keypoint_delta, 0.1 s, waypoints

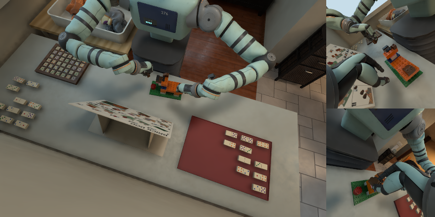R -35 688 482, 13 99 9, 86 -16 48, 4, tips 14 27 104, 14 50 105, 6 38 52. L 143 705 394, 4 97 24, 97 3 -25, 9, tips 13 -24 105, 13 -55 106, 5 -36 62. Base. Camera 1597, 6 92 39, 100 -6 0

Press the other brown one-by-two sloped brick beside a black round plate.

R510499497507498498496500498t502515495i503484493m500499501 L503508490493499508500500500t500499499i500501500m500500500 B501499500
